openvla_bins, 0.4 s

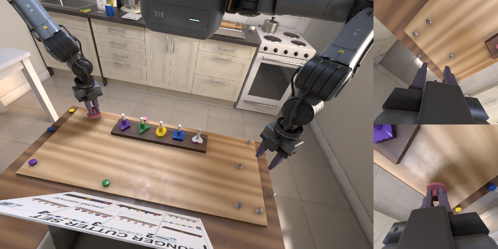R -414 -66 794, -12 72 68, -73 41 -55, 17. L 256 111 575, -11 72 68, -51 -63 59, 42. Base. Camera 604, 11 -72 -69

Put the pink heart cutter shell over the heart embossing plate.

178 110 95 134 95 95 22 128 128 128 128 128 128 115 128 128 128
